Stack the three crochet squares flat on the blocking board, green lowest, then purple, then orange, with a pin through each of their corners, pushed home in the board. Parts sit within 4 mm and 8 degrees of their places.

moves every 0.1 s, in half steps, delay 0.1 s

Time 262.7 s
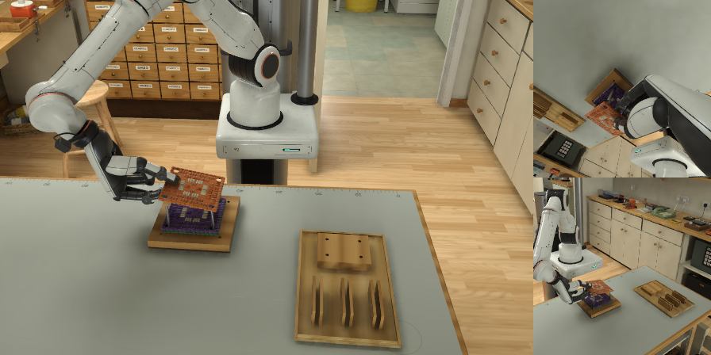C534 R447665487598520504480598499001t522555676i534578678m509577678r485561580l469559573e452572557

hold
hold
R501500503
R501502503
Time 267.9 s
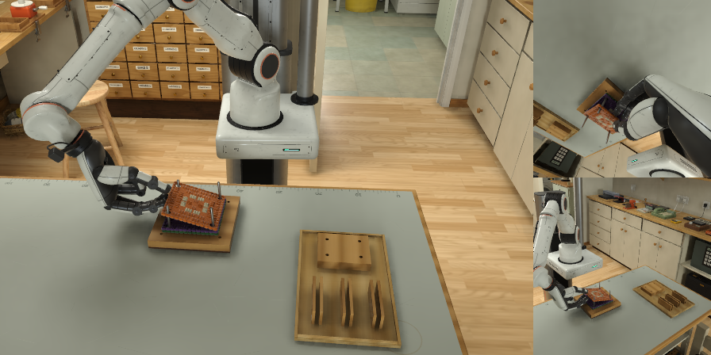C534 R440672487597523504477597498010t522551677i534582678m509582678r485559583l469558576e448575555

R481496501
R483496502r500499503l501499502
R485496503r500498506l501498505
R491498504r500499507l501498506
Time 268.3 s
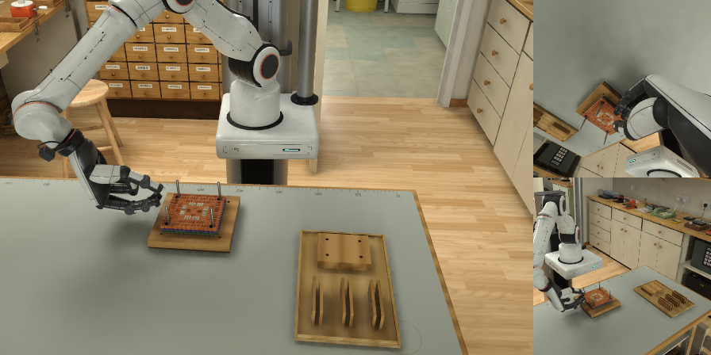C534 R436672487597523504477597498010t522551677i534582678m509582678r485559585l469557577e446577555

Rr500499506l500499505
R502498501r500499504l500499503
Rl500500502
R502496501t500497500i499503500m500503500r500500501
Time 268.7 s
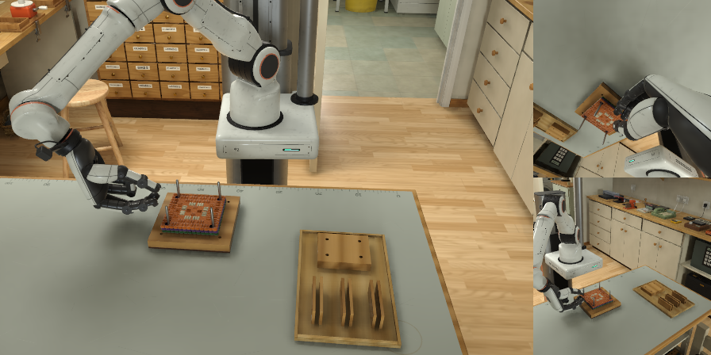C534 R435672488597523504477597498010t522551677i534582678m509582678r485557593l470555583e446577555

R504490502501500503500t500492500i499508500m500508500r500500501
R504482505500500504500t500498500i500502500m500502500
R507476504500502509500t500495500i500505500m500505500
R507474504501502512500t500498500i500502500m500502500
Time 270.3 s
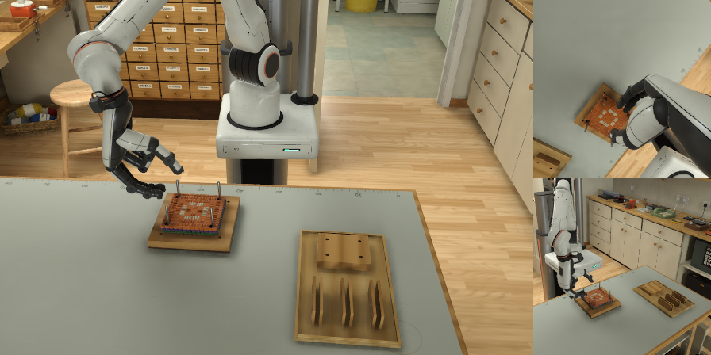C534 R445662486576565495435576504053t521530677i534604678m509604678r485557594l470556584e472557571

R528510499502502513500t500493500i500506500m500506500
R526510498500502509500t500490500i500510500m500510500
R518512501499502506500t500485500i500515500m500515500
R512516502t500483500i500516500m500516500
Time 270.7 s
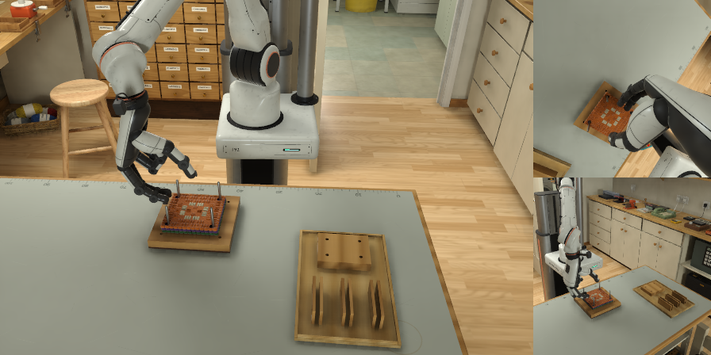C534 R450664486570571494429570506073t521519677i534614678m509614678r485557594l470556584e477554574

R508516502t500483500i500516500m500517500
R506514501t500483500i500516500m500516500
R504508502t500484500i500514500m500516500
Rt501485498i500512500m500519500
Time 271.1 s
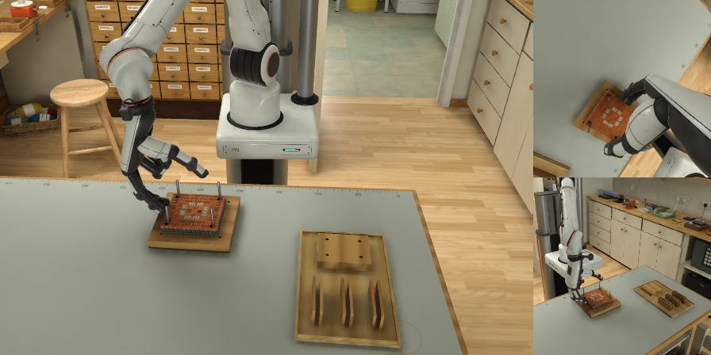C534 R452667486569572494428569506116t521496677i534636678m509631678r485557594l470556584e477554574

Rm500523499
R501506503i500505499m501525499
Rm501527498
R501510503m501530497
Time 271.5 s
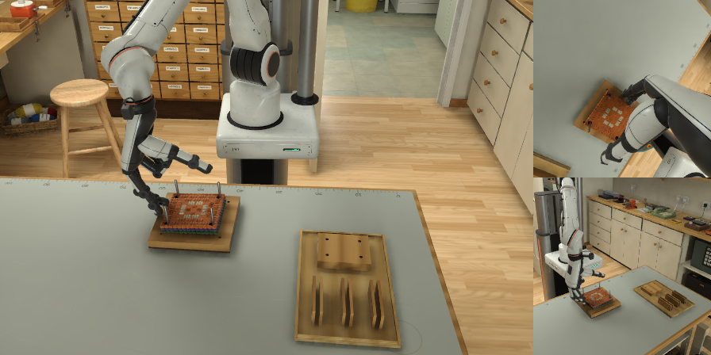C534 R452667486569572494428569506135t522485675i534647678m509634679r485557594l470556584e478554574

Rm501532496
Rm501535495
Rm501537494
Rm501540492
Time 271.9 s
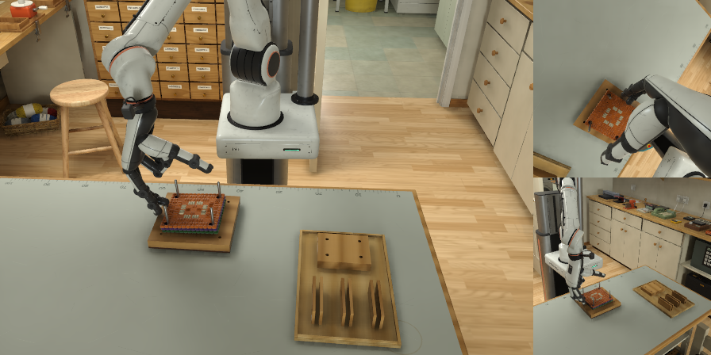C534 R452666486568573494428569507136t522485675i534648677m509636679r485557594l470556584e478554574

Rm501542491
Rm501543490
R498514504499498497500m502544489
R502504501m500504498
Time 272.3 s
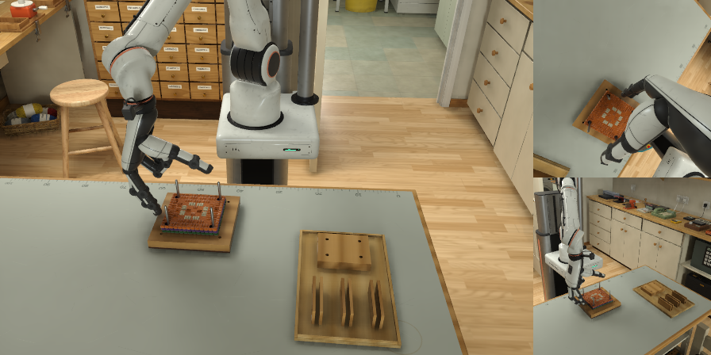C534 R452668486568573495428569507136t522484675i534648677m509673672r485557594l470556584e478554574

R504484502m499476507
R506480501m499474507
R509484500m500485504
R507486499m500494501
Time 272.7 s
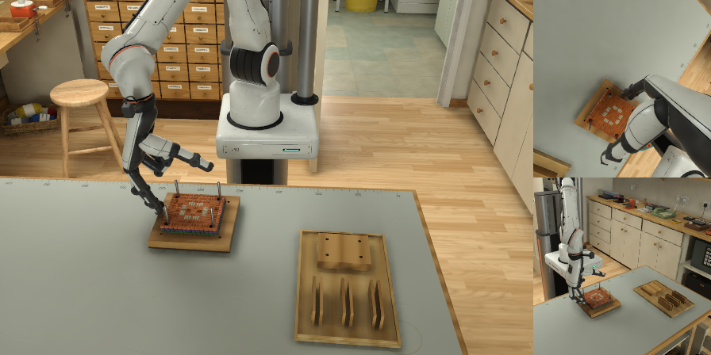C534 R453666486569572494428569506136t522485675i534648677m509653677r485557594l470556584e478554575

R502486501
R495488502m500499500
R492492502
R492496502
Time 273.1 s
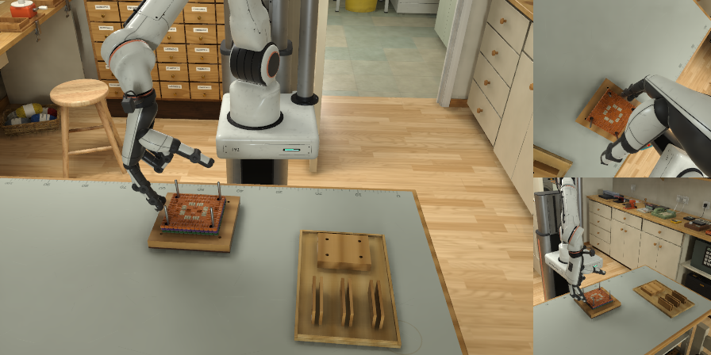C534 R453663486569572494428569506136t522485675i534648677m509649678r485557594l470556584e479554576

R492498502
hold
hold
hold
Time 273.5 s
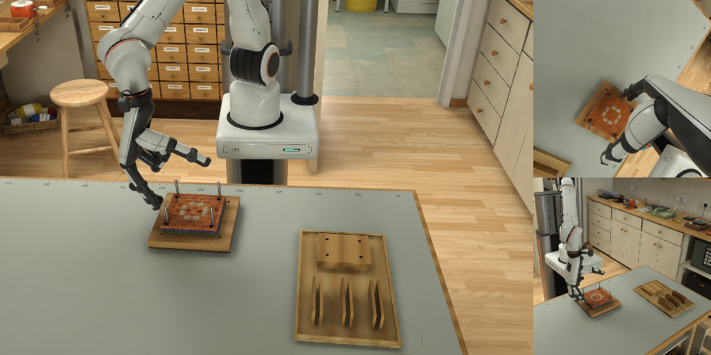C534 R451663486569572494428570506136t522484675i534648677m509649678r485557594l470556584e478554575

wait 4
R500506504
R501514507
R501518507
R500516504
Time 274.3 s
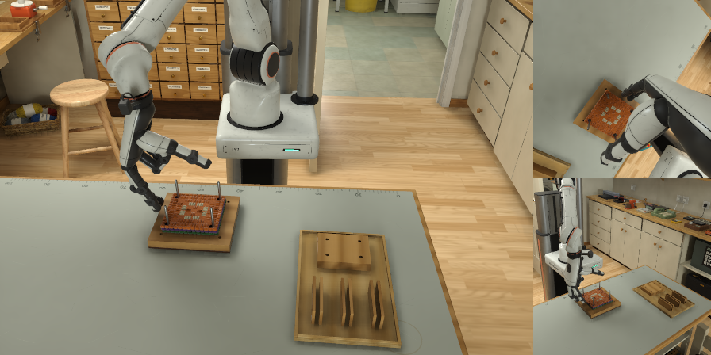C534 R451665487569572494428570506136t522484675i534648677m509649678r485557594l470556584e478554575

R503514504
R504512502
R506510501
R506506501
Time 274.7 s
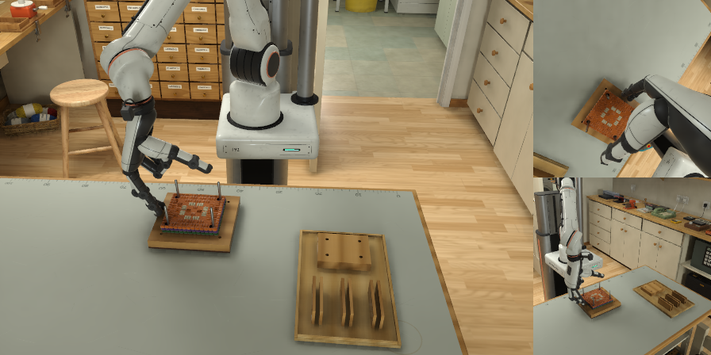C534 R452668487569572495428570506136t522484675i534648677m509649678r485557594l470556584e478554574

R506502501
R506500501
R506498501
R504498500
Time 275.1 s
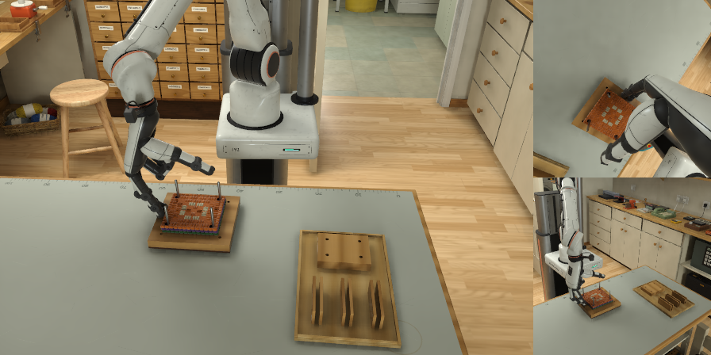C534 R453669487569572494428570506136t522484675i534648677m509649678r485557594l470556584e478554574

R504498500
R504498500
hold
R504498502
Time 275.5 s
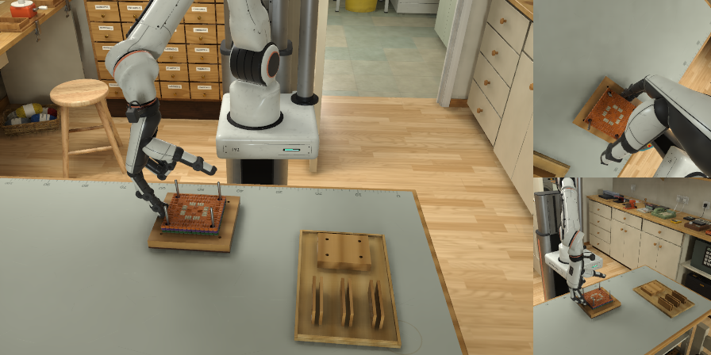C534 R454669487569572494428569506136t522484675i534648677m509649678r486557594l470556584e478554575

hold
hold
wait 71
R499498502
R497498501
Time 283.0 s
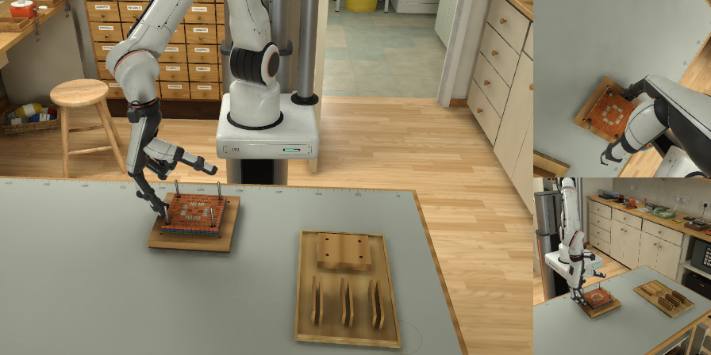C534 R454669487569572494428570506136t522484675i534649677m509649678r486557594l470556584e478554575

R493498501
R488496501
R485492503
R479486505
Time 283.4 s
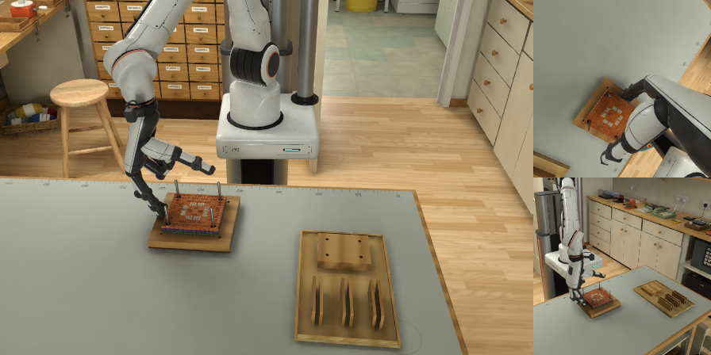C534 R453668487569572494428570506136t522484675i534649677m509649678r486557594l470556584e478554574

R474476506
R467464507
R461452509
R456442506
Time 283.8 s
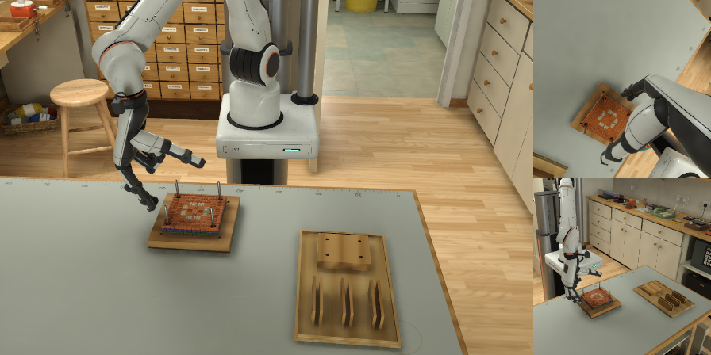C534 R447663488569572494428569506136t522484675i534649677m509649678r486557594l470556584e477554575

R452438506
R451438507
R451440510
R456446506
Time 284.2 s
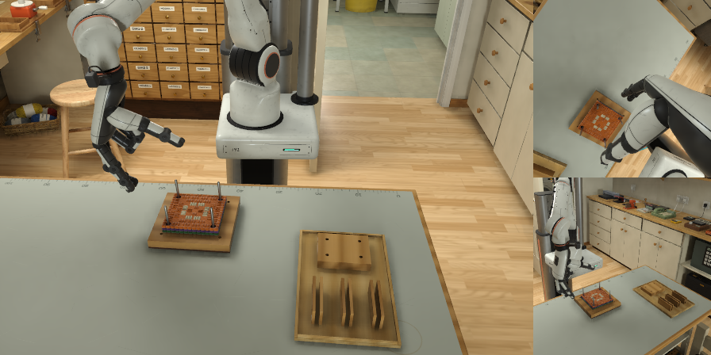C534 R436650489569572494428569506136t522484675i534649677m509649678r486557594l470556584e475554576

R461456501
R468466501
R477474501
R486482501
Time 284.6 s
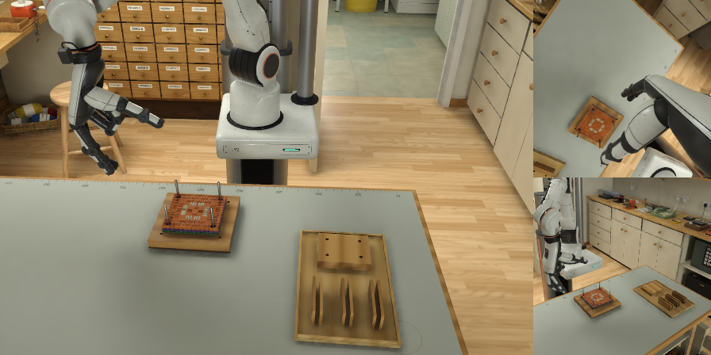C534 R427640489569572494428569506136t522484675i534649677m509649678r486557594l470556584e472555575

R494490503
R496494503
hold
hold
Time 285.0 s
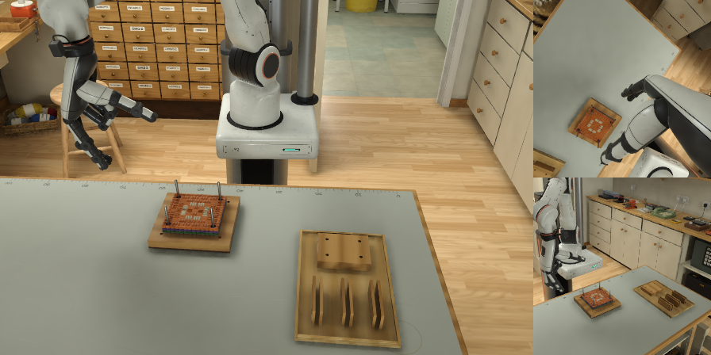C534 R425638490569572494428570506136t522484675i534649677m509649678r486557594l470556584e471556574

hold
hold
hold
hold
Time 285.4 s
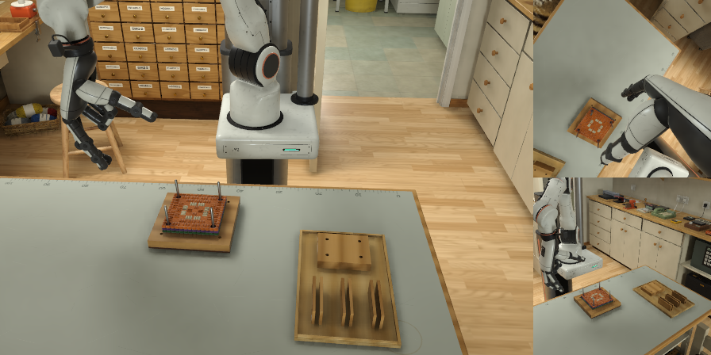C534 R425638489569572494428570506136t522484675i534649677m509649678r486557594l470556584e471556574

hold
hold
hold
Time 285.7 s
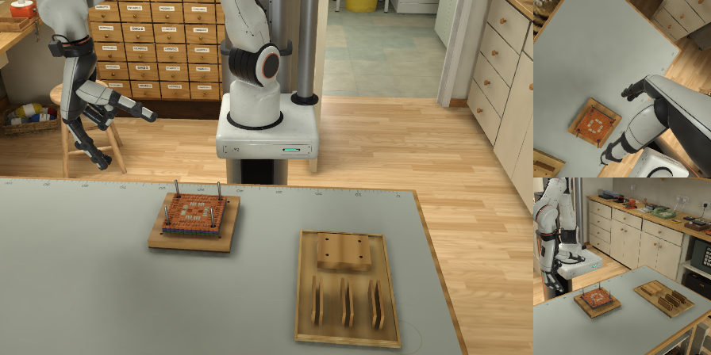C534 R425638489569572494428570506136t522484675i534649677m509649678r486557594l470556584e471556574

hold
hold
hold
hold
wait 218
done
